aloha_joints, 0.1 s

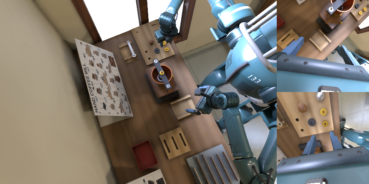R joints 98 93 -102 134 -93 87 -50, 293 -360 126, 0 1 -100, -100 0 0, 42. L joints 100 37 -83 139 -98 73 -129, 317 17 238, 28 -41 -87, -82 -58 0, 110. Torso joints 380. Base. Camera 576 215 1241, -3 -31 -95, -93 37 -9
[1.738, 0.641, -1.451, 2.424, -1.712, 1.269, -2.248, 1.00, 1.708, 1.627, -1.789, 2.331, -1.627, 1.516, -0.866, 0.38, 0.380, 0.000, 0.000, 0.000]

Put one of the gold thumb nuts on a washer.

[1.739, 0.640, -1.451, 2.424, -1.712, 1.270, -2.247, 1.00, 1.634, 1.642, -1.839, 2.324, -1.712, 1.424, -0.877, 0.38, 0.380, 0.000, 0.000, 0.000]
